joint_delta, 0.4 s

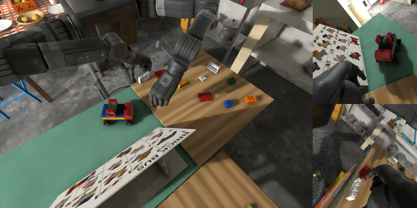R joints 122 32 -106 127 109 -39 -6, 312 15 87, 0 -1 -100, -7 100 -1, 58, tips 15 -3 124, 15 96 125, 6 44 74, -10 40 66, -22 39 60. L joints 108 24 -92 87 112 -57 -22, 511 -25 112, 0 0 -100, -16 99 0, 28, tips 15 -17 124, 15 -77 125, 7 -43 74, -10 -40 66, -22 -39 60. Torso joints 206. Base. Camera 768 -229 592, -44 32 -84, 59 80 -1

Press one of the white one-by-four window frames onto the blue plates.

R492461484498455534546499t500500500i500500500m500500499r500500500l501500499 L499500500500500501500501t500499500i500500500m500500499r500500500l500500500 B500500500
